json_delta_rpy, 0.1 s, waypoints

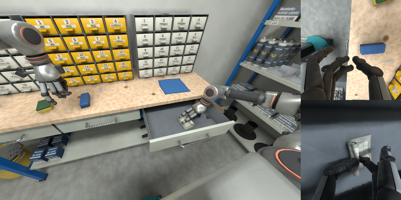R 438 -449 740, 3 29 -96, 11 95 29, 0, tips 0 8 134, 23 83 143, 0 21 147, -23 78 145. L 621 224 1012, 0 1 -100, 99 -11 0, 7, tips 0 13 145, 23 -51 147, 0 -11 147, -23 2 139. Base. Camera 129 -29 1304, 70 -26 -66, -35 -94 0

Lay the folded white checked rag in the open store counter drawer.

{"right": {"position": {"x": -0.1, "y": 0.4, "z": 0.1}, "rotation": {"roll": 0.2, "pitch": 0.1, "yaw": 0.2}, "grip": 0.04, "thumb": {"thumb_x": 0.0, "thumb_y": -14.4, "thumb_z": 8.9}, "index": {"index_x": 0.0, "index_y": 4.9, "index_z": -3.6}, "middle": {"middle_x": 0.0, "middle_y": -2.5, "middle_z": -1.1}, "ring": {"ring_x": 0.0, "ring_y": 0.3, "ring_z": 0.0}}, "left": {"position": {"x": 0.2, "y": 0.2, "z": -0.2}, "thumb": {"thumb_x": 0.0, "thumb_y": -0.6, "thumb_z": -0.6}, "index": {"index_x": 0.0, "index_y": -0.1, "index_z": 0.1}, "middle": {"middle_x": 0.0, "middle_y": 0.1, "middle_z": 0.0}, "ring": {"ring_x": 0.0, "ring_y": -0.6, "ring_z": 0.2}}, "base": {"forward": 0.7, "left": -0.1, "turn_left": 0.0}}
